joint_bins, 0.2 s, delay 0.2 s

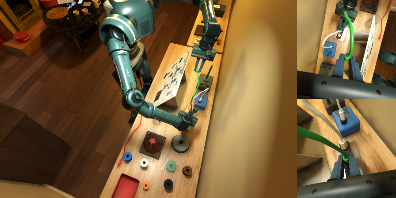R joints 53 50 -84 62 134 -51 -96, 503 -263 75, 15 70 -70, 98 -22 -2, 13. L joints 97 0 -93 74 103 -74 -17, 460 -131 346, -1 -28 -96, -100 0 0, 13. Torso joints 493. Base. Camera 433 -781 996, -20 49 -85, 93 36 -1

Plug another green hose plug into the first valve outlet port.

127 128 128 128 128 128 127 15 128 128 128 128 128 128 128 0 128 128 128 128
